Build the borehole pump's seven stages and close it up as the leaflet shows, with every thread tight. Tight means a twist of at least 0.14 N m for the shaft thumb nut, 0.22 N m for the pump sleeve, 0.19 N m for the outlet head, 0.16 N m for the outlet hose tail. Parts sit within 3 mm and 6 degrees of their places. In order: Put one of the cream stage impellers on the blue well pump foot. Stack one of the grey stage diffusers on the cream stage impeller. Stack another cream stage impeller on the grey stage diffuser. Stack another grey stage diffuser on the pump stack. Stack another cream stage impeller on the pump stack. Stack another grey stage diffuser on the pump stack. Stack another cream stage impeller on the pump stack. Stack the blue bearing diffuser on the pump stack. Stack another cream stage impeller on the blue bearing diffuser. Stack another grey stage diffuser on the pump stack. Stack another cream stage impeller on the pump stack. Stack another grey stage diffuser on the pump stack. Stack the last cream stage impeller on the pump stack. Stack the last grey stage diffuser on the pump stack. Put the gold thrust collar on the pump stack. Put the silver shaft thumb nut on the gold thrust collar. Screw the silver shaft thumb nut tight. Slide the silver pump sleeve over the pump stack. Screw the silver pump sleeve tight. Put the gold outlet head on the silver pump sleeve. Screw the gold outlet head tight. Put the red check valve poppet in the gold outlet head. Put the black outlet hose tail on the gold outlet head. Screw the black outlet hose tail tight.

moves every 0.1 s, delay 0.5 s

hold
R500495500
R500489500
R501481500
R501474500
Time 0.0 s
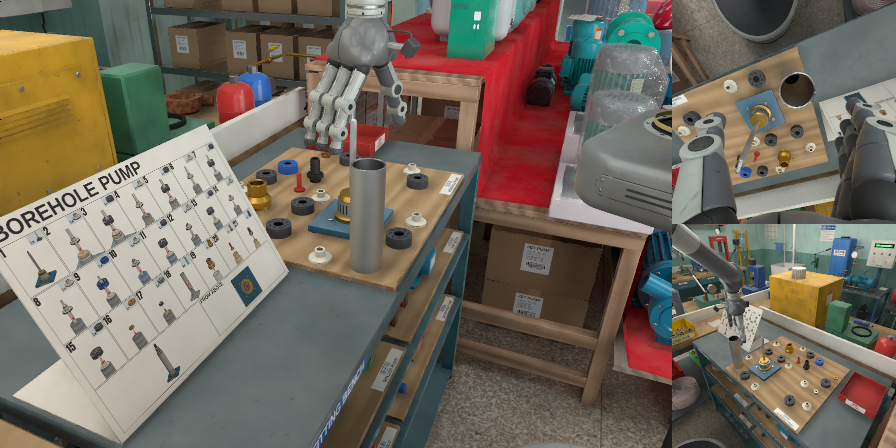C528 R511571471498600500426499433152t500408676i530590678m500590678r470590678e590447450

R501476500
R500484500
R500492501
hold
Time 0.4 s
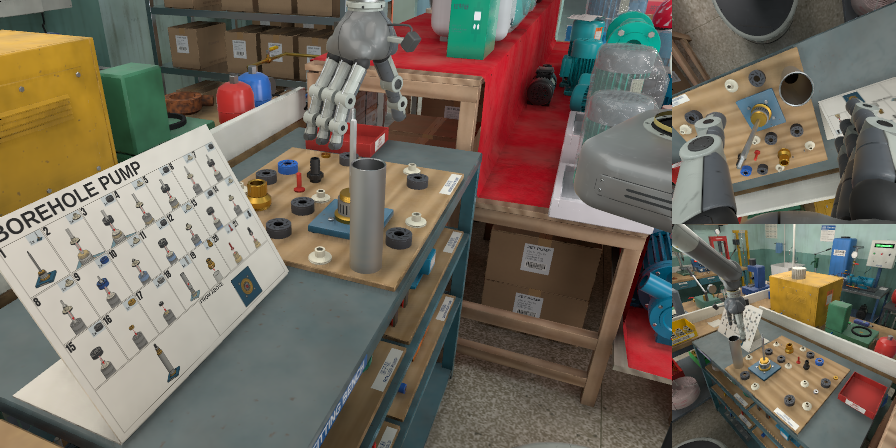C528 R511569471498600500426499433152t500408676i530590678m500590678r470590678e591446449

R500500500
hold
hold
B505500500
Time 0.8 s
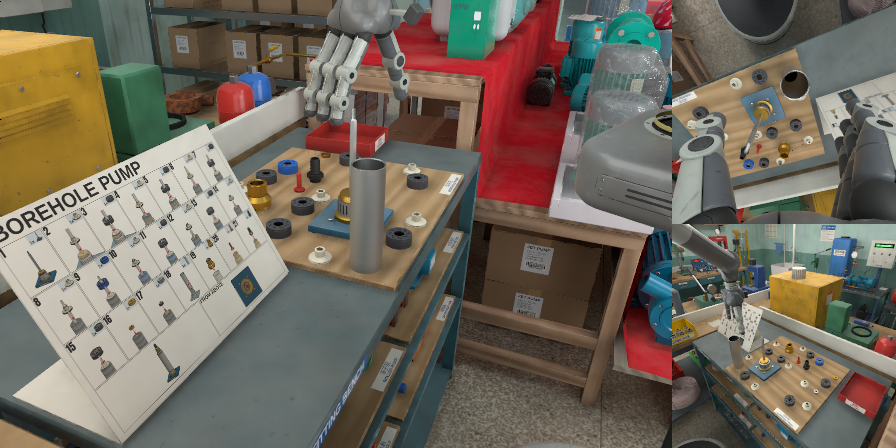C528 R511559471498600500426499433152t500408676i530590678m500590678r470590678e595444446

B518500500
B533500500
B544500500
B549500500
B547500500
